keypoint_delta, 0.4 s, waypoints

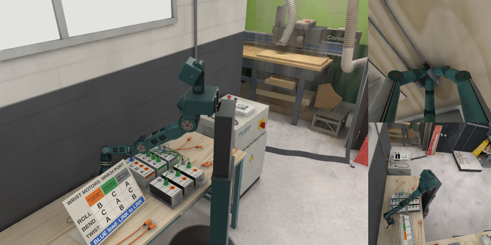R -516 1235 1411, 0 100 0, 7 0 100, 15, tips 0 -16 150, 16 9 152, -11 6 150. Base. Camera 1252, -1 48 88, 100 2 0

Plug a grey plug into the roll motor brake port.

R500496500501500514499500486t500504498i490494495m505497498 B500500500
